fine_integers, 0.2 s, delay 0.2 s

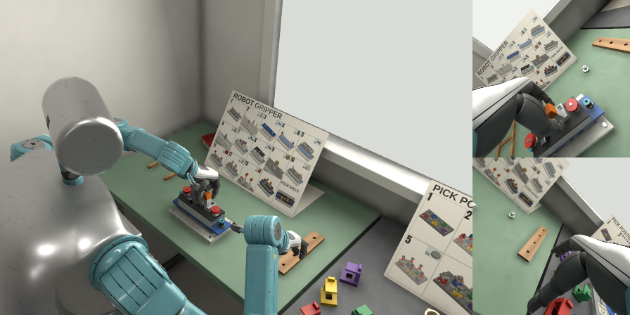R 488 -255 108, 0 0 -100, 100 0 0, 96, tips 15 -12 123, 21 106 124, 4 106 125. L 501 71 111, 0 0 -100, -100 -7 0, 20, tips 15 -23 125, 15 -72 126, 6 -43 74. Base. Camera -135 -732 970, 56 60 -57, 74 -67 3
48782,-25529,10783,22208,22209,5,9600,1505,-1193,12311,2120,10562,12425,406,10615,12531,50053,7149,11087,-23017,21382,-67,1996,1481,-2259,12477,1541,-7168,12574,612,-4342,7374,0,0,0

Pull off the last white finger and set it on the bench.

48793,-25534,10781,22208,22209,4,9600,1501,-1189,12311,2123,10560,12426,403,10614,12531,50054,7142,11020,-23021,21389,-57,985,1489,-2972,12480,1525,-6369,12583,562,-4408,7467,4,-3,-1
